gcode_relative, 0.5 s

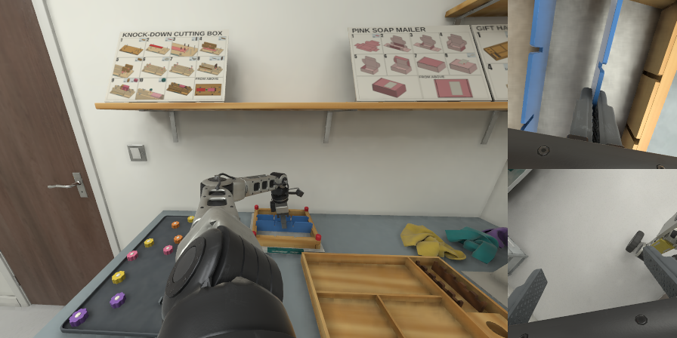R 272 -289 326, -32 -34 -88, -73 68 0, 110. L 293 680 70, 16 -4 -99, -25 -97 0, 3. Base. Head 80 18. Camera 56 92 523, 17 94 -31, 98 -17 0

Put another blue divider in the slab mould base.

T2 G91 G1 X0.1 Y-0.2 Z-11.7 A0.0 B0.0 C0.0 S0.3
